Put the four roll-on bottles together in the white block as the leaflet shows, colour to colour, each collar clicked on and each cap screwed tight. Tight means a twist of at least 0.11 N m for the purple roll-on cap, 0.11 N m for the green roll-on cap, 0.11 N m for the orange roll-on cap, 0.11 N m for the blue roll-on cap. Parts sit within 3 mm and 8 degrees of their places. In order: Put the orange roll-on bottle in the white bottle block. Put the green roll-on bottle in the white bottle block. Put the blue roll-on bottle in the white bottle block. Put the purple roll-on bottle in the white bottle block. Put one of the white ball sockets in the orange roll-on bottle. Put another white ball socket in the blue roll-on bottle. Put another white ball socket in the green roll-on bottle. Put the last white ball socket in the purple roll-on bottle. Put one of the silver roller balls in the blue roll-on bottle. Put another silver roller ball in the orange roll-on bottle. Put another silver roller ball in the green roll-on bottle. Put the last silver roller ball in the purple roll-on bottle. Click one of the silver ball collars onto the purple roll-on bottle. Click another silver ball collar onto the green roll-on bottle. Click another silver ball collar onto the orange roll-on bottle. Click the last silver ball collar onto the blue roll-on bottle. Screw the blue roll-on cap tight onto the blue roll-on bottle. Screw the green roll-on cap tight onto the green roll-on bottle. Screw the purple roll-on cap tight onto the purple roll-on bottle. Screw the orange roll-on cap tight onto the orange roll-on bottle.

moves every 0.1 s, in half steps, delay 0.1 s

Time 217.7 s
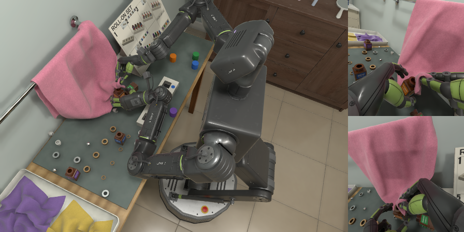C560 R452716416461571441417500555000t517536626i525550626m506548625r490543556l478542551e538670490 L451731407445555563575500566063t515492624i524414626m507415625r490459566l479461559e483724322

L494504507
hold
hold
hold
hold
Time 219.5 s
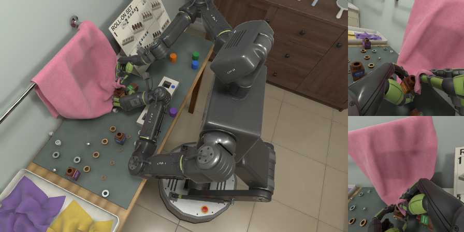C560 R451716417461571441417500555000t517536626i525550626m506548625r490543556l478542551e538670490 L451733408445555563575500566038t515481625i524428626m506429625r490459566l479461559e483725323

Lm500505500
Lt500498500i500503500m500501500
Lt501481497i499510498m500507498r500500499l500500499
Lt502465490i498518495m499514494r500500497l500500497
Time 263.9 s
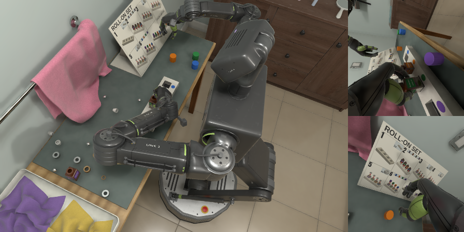C560 R504711485500600499422501563033t515523624i523571625m506571625r490541566l479539560e595682489 L491738405441577526460500409032t515477624i524431625m506431625r490457556l478458551e462670318

hold
L499500498
L496498499
L498498499
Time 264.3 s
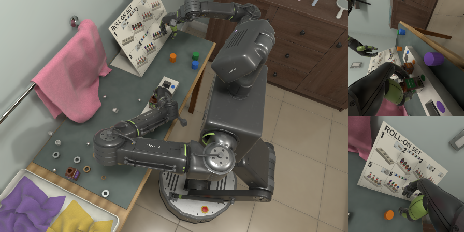C560 R504711485500600499422500563033t515523624i523571625m506571625r490541566l479539560e595682489 L491738405441577526460500409032t514477624i524431625m506431625r490457556l478458551e462670318

L501500498
hold
L501502498
hold
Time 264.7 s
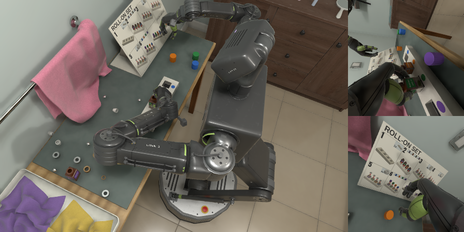C560 R504711485500600499422501563033t515523624i523571625m506571625r490541566l479539560e595682489 L491738405441577525460500408032t514477624i524431625m506431625r490457556l478458551e462670318

L498502499
L500500500
L500498500
L500500500
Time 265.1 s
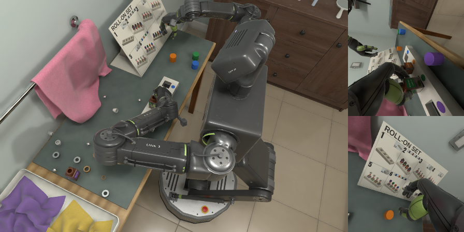C560 R504711485500600499422500563033t515523624i523571625m506571625r490541566l479539560e595682489 L491738405441577525460499408032t514477624i524431625m506431625r490457556l478458551e462670319

hold
L501502498
hold
L500500500
L500498500
hold
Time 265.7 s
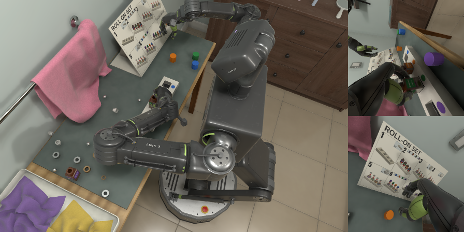C560 R504711485500600499422500563033t515523624i523571625m506571625r490541566l479539560e595682489 L491739405441577525460499408032t513477624i524431625m506431625r490457556l478458551e462670319

L501500498
L501502498
hold
L501500498
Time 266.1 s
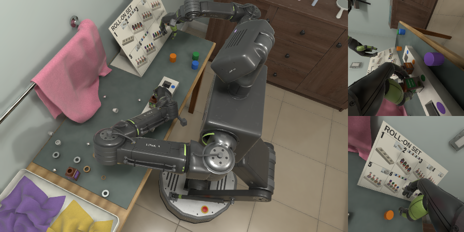C560 R504711485500600499422501563033t515523624i523571625m506571625r490541566l479539560e595682489 L491739405441577525460499408032t514477624i524431625m506431625r490457556l478458551e462671319

L501502498
hold
L502502499
L502502499
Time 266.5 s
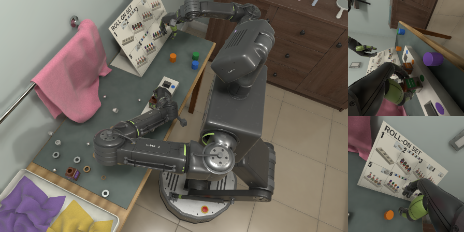C560 R504711485500600499422501563033t515523624i523571625m506571625r490541566l479539560e595682489 L491740405441577525460500408032t515477624i524431625m506431625r490457556l478458551e462672319

L501502498500498500500
L501502498
L501502498
L503502497
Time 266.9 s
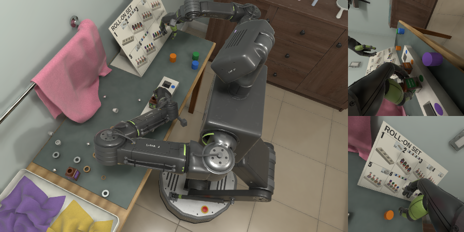C560 R504711485500600499422501563033t515523624i523571625m506571625r490541566l479539560e595682489 L491741405441577525461499408032t515477624i524431625m506431625r490457556l478458551e462673319

L503502497
L501502498
L501502498
L501502498
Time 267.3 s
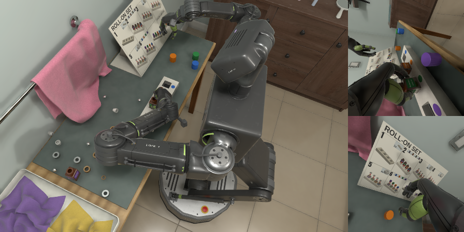C560 R504711485500600499422501563033t515523624i523571625m506571625r490541566l479539560e595682489 L491742405441577525461499408032t515477624i524431625m506431625r490457556l478458551e462673319

L501502498
L501502498
L501502498
L501502498
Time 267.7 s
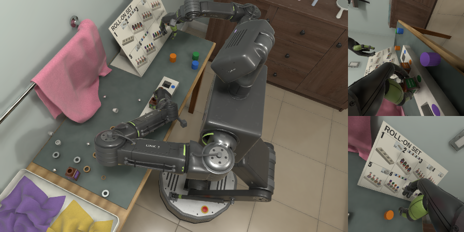C560 R504711485500600499422501563033t515523624i523571625m506571625r490541566l479539560e595682489 L491743405441577525461499408032t515477624i524431625m506431625r490457556l478458551e462674319

L501502498
L501502498
L502502499
L502502499
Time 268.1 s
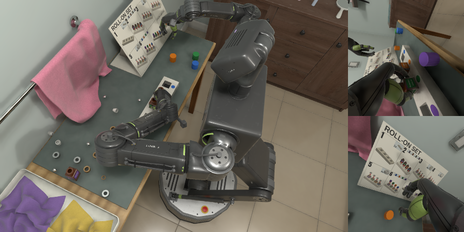C560 R504711485500600499422501563033t515523624i523571625m506571625r490541566l479539560e595682489 L491743405441577525460499408032t515477624i524431625m506431625r490457556l478458551e462675319

L501502498
L501502498
L501502498
L501502498
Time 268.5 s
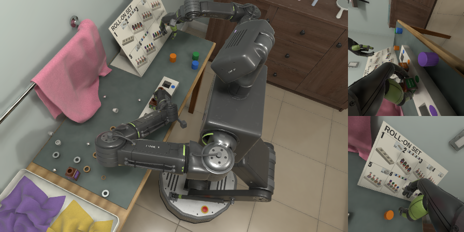C560 R504711485500600499422501563033t515523624i523571625m506571625r490541566l479539560e595682489 L491744405441577525460499408032t515477624i524431625m506431625r490457556l478458551e462676319

L501504498
hold
L501504498
hold
L501502496
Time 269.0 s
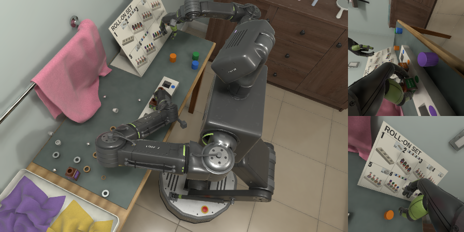C560 R504711485500600499422500563033t515523624i523571625m506571625r490541566l479539560e595682489 L491744405441577525461500408032t514477624i524431625m506431625r490457556l478458551e462676319

L501502496501498498500
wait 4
L501500498
hold
L501498498
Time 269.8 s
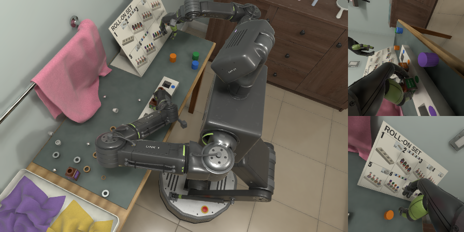C560 R504711485500600499422501563033t515523624i523571625m506571625r490541566l479539560e595682489 L491744405441577525461500408032t514477624i524431625m506431625r490457556l478458551e462677319

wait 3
Lt507458481i497523492
Lt506463486i497520494m500517493
Lt502484496i499508498m500508498
L501500496t500501500i501499500m500499500e500514494
L499500496t500503500i501497500m500497500e501522488
Lt500504500i500495500m500495500
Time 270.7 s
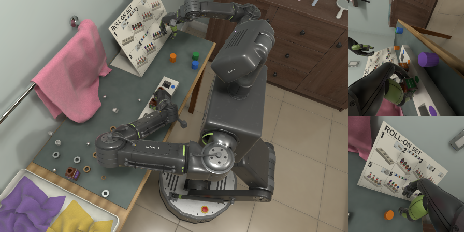C560 R504711485500600499422500563033t515523624i523571625m506571625r490541566l479539560e595682489 L491744405441577525461500408034t514479624i523430625m506430625r490457556l478458551e462678318

L499500496t501509500i500491500m500491500r500501504l500502502e502512494
Lt501506500i500493500l501502503
L501494496t501502500i500497500m500497500r500502507l501502506
L503490497
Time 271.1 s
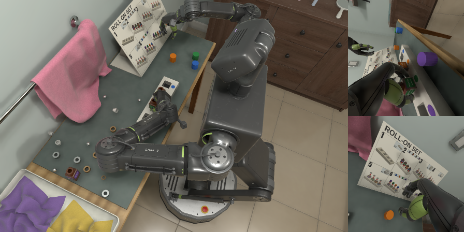C560 R504711485500600499422501563033t515523624i523571625m506571625r490541566l479539560e595681489 L491745405442577525461500408049t515486624i524422626m506422625r490458559l478460553e462680316

L503482497t500498500r500500503
L505474495i500501500r500500502l500500502
L507466496r500500502l500500502
L509460496
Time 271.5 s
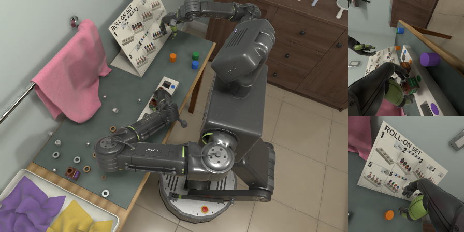C560 R504711485500600499422501563033t515523624i523571625m506571625r490541566l479539560e595681489 L492741404442577525461500408048t515484624i524422626m506422625r490459563l479461558e462678316

L510462494r500500502
L506466493r500501501
L503478495
hold
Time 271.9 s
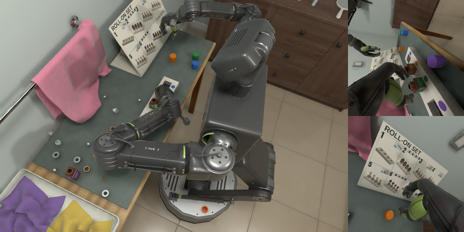C560 R504711485500600499422501563033t515523624i523571625m506571625r490541566l479539560e595681489 L493734403442577525461500408047t515484624i524423626m506422625r490459566l479461559e461673316

hold
hold
hold
L498496493501498498500
L495494488500496494500
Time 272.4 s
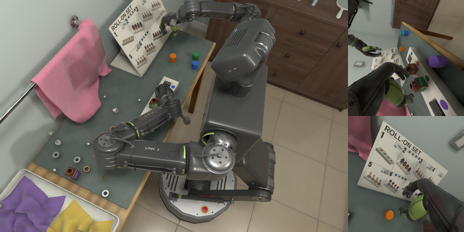C560 R504711485500600499422501563033t515523624i523571625m506571625r490541566l479539560e595681489 L493733403442577525461500408047t515484624i524423626m506422625r490460566l479461559e461672316

Re500504500 L488490476499492489500e498484475
L482486466500488485500
L476482457499484481500
L471482451497482479500
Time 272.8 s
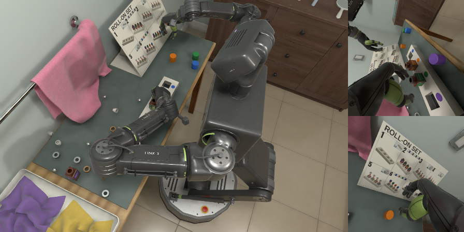C560 R504711485500600499422501563033t515523624i523571625m506571625r490541566l479539560e595682489 L490731398447583520468503405047t515484624i524423626m506422625r490460566l479461559e461670310

L469482451498480477500
L469480453498480477500
L468482455498482477500e515466436
L466484456498482477500
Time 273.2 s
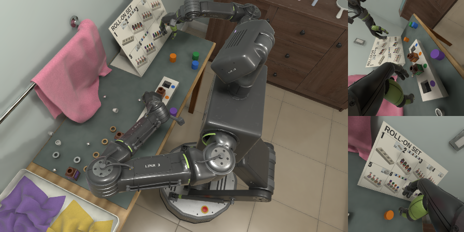C560 R504711485500600499422501563033t515523624i523571625m506571625r490541566l479539560e595682489 L484727387460591512483505402047t515484624i524423626m506422625r490460566l479461559e463665294

L458490454497482479500
L451496452495482478500
L440506451496480476500
L432514451498480477500
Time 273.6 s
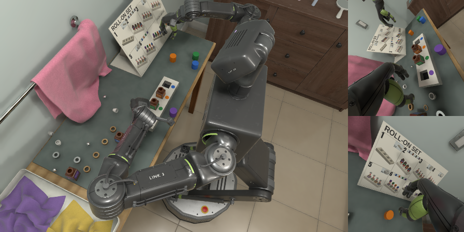C560 R504711485500600499422501563033t515523624i523571625m506571625r490541566l479539560e595682489 L475726377475597505498505400047t515484624i524423626m506422625r490460566l479461559e467659281

L431518449497482479500
L436518450497482479500
L444516454499484479500
L452512461498486483500
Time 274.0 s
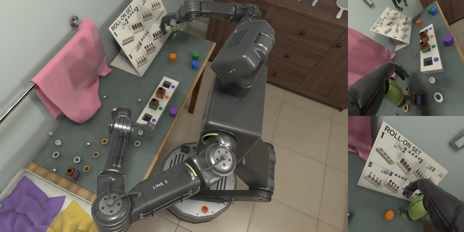C560 R504711485500600499422501563033t515523624i523571625m506571625r490541566l479539560e595682489 L461731367491600501512502401047t515484624i524423626m506422625r490460566l479461559e472659271

L464508472497490487500
L477504484498494493500e503496497
hold
L499498498500498500500
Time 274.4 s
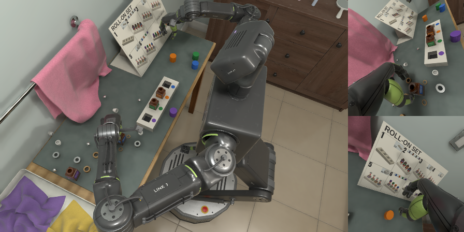C560 R504711485500600499422501563033t515523624i523571625m506571625r490541566l479539560e595682489 L454732362499600500519500402047t515484624i524423626m506422625r490460566l479461559e474660268

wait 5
L502500499
hold
hold
hold
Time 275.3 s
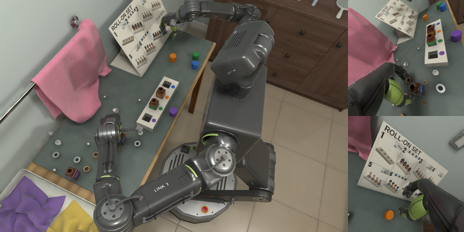C560 R504711485500600499422501563033t515523624i523571625m506571625r490541566l479539560e595683489 L454733362499600500519500402047t515484624i524423626m506422625r490460566l479461559e474659268

L502502499t500496500i500502500m500502500
L502506499t501484498i499508499m500508498r500499498l500500499
L502514499t500493499i500504499m500504499r500499500l501500500
L502522499t501482496i499510498m500510498r500499498l500500498
L502526499t499508501i501497500m500497501r500500501l500500501
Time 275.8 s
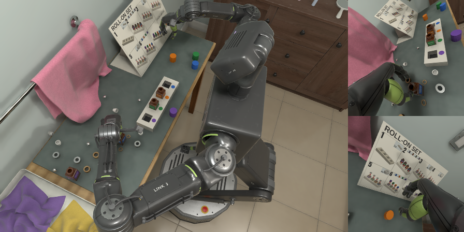C560 R504711485500600499422501563033t515523624i523571625m506571625r490541566l479539560e595683489 L455734362499600500519500402031t516474623i523428625m506428624r490459565l479461559e473660268

L500524500501500498500
L501518498i501494501
L501510498
hold
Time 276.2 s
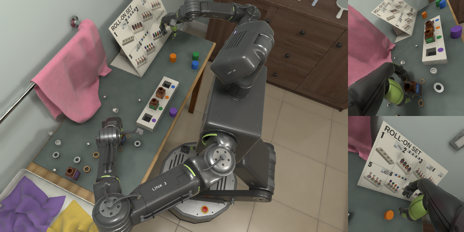C560 R504711485500600499422501563033t515523624i523571625m506571625r490541566l479539560e595683489 L455740362501600500519500402040t515480624i524426625m506425625r490459566l479461559e472663269

hold
hold
Lt501494500i500504500m500504500
hold
Li500504500m500505500
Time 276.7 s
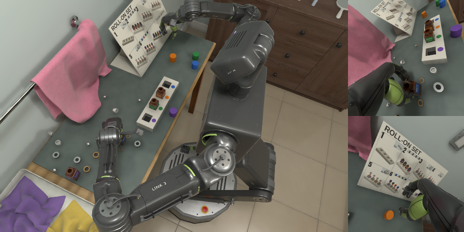C560 R504711485500600499422501563033t515523624i523571625m506571625r490541566l479539560e595683489 L455740362500600500519500402038t515479624i524427625m506426625r490459566l479461560e472663270

Lt500496500i500504500m500504500
Lt500496500i500504500m500504500
Li500504500m500504500
Lt500496500i500504500m500504500
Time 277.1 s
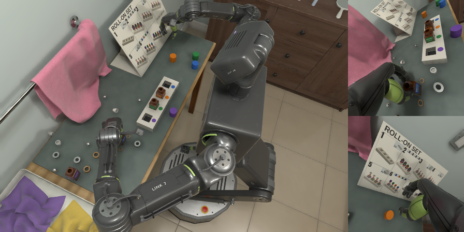C560 R504711485500600499422501563033t515523624i523571625m506571625r490541566l479539560e595683489 L455740362500600500519500402027t515474624i524432625m506432625r490459566l479461560e472663270

Lt500501500i500504500m500504500
Li500504500m500504500
Li500504500m500505500
Li500504500m500499500
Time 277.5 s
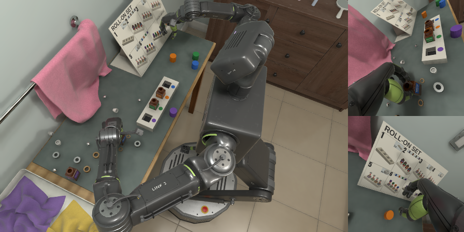C560 R504711485500600499422501563033t515523624i523571625m506571625r490541566l479539560e595683489 L455740362500600500519500402024t515475625i524436625m506436625r490459566l479461560e472663269

Li500505500
Lt501490498i499503499m500504498
Lt502474492i498510496m500512495r500500498l500500498
Lt503472491i497511496m500514495r500500497l501500497
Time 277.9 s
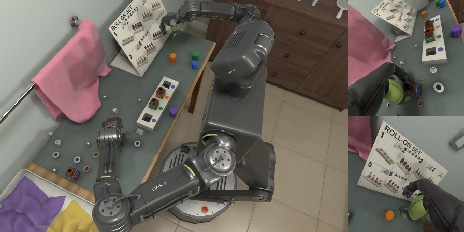C560 R504711485500600499422501563033t515523624i523571625m506571625r490541566l479539560e595683489 L455740362500600500519500402022t515474624i524438626m506437625r490459566l479461560e472663270

Lt502472490i497513495
Lt502471489i497514494m499514494r500500497l501499497
Lr500500497
Ll500500498
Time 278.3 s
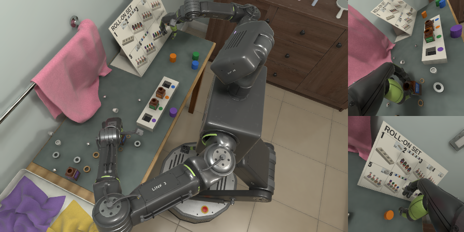C560 R504711485500600499422501563033t515523624i523571625m506571625r490541566l479539560e595683489 L455740362500600500519500402019t515472624i523438625m506437625r490459562l479460556e472663269

Li498514495r500500497l500500498
hold
Lt503473490r500499497l500499498
hold
Re504490499
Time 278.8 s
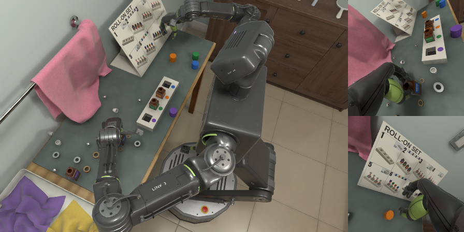C560 R504711485500600499422501563033t515523624i523571625m506571625r490541566l479539560e595683489 L455740362500600500519500402018t515471624i524438625m505437625r490459558l479460553e472663269

Re506480500 Lt502473490r500499498l500499498
Re508478500
Re506480502
Re504480501 Lt502469487i497516494m500516492r499499499
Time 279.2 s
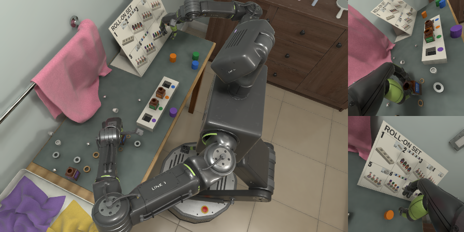C560 R504711485500600499422500563033t515523624i523571625m506571625r490541566l479539560e596679489 L455740362500600500519500402018t516471624i524438625m505438625r490458556l478458551e472663270

Re504482501 Lt501473490i497514495m500514494
Re506478500
Lr500499500
Re504482501
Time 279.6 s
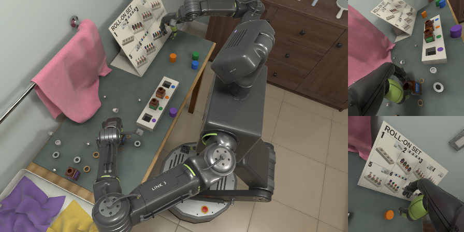C560 R504711485500600499422501563033t515523624i523571625m506571625r490541566l479539560e596675489 L455740362500600500519500402018t515471624i523438625m505438625r490457556l478458551e472663270

Re504478499 Le499500502
Re504478499 Lt502469487i498516493m501516492e499498502
Re504480499 Lt501473490i498514495m501514494e499498504
Re502480499 Lm501514493e501498502
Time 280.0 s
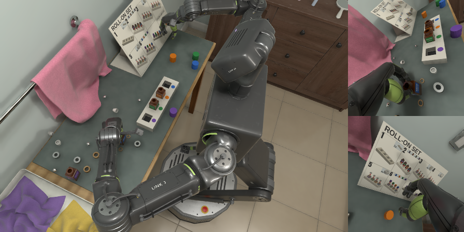C560 R504711485500600499422501563033t515523624i523571625m506571625r490541566l479539560e597671489 L455740362500600500519500402018t515471624i524439625m505438625r490457556l478458551e472662270

Re502480499
Re502478499 Le501508496
Re503474497 Lm499515493
Re503476497
